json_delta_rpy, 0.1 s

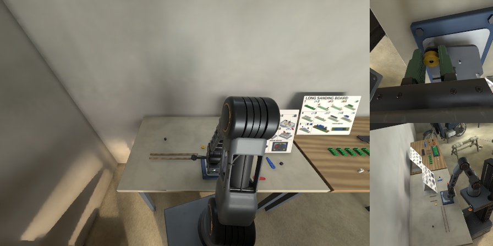R 316 -85 929, 0 0 -100, 97 -26 0, 25. Base. Camera 20 145 1615, 71 -19 -68, -26 -97 0

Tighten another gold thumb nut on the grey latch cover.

{"arm": {"position": {"x": 0.3, "y": 0.0, "z": 0.9}, "rotation": {"roll": 0.0, "pitch": 0.0, "yaw": -12.8}, "grip": 0.00}}
